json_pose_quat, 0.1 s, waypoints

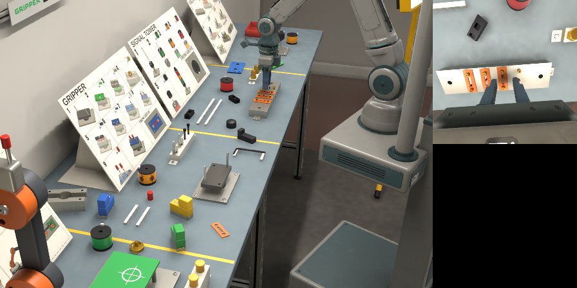R 490 63 62, 0 -1 -100, 41 -91 1, 32. Base. Camera -568 1623 899, 55 -66 -50, -77 -64 0
{"arm": {"position": [0.490, 0.063, 0.062], "rotation": [0.003, 0.977, 0.211, 0.000], "gripper": 0.032}, "base": [0.000, 0.000, 0.000]}

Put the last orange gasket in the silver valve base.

{"arm": {"position": [0.499, 0.053, 0.081], "rotation": [0.002, 0.979, 0.205, 0.000]}}
